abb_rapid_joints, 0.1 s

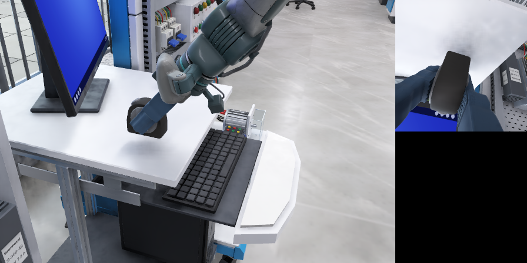R joints 0 44 92 66 30 -100, 744 115 177, 45 45 -77, -71 70 0, 31. Torso joints 105. Camera 192 294 512, 75 -41 -52, -45 -89 4
MoveAbsJ [-0.1,44.4,91.9,65.7,29.9,-100.0], vmax, fine, tool0;
g_MoveTo 31.1;
Set_torso [105.0];

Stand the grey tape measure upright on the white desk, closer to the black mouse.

MoveAbsJ [3.4,47.1,86.2,61.7,32.8,-98.0], vmax, fine, tool0;
g_MoveTo 0.0;
